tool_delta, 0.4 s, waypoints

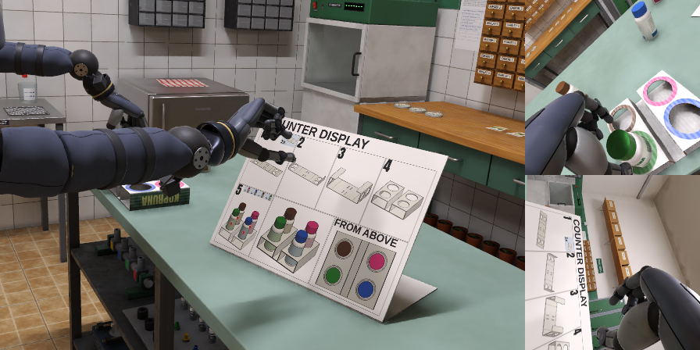R 55 239 984, 87 34 36, -11 -56 82, 20, tips 15 22 124, 15 71 125, 6 43 74, -10 40 66, -21 39 59. L -311 385 1484, 0 100 0, -90 0 -44, 40, tips 15 -9 124, 15 -84 125, 6 -44 74, -10 -40 66, -21 -39 59. Base. Camera 510, 2 29 96, 100 -6 0

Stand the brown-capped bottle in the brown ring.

R500500500500500500499t500500500i500500500m500500499r500500500l500500499 L466431458499500486501t500500500i500500500m500500500r500500500l500500500 B500500500
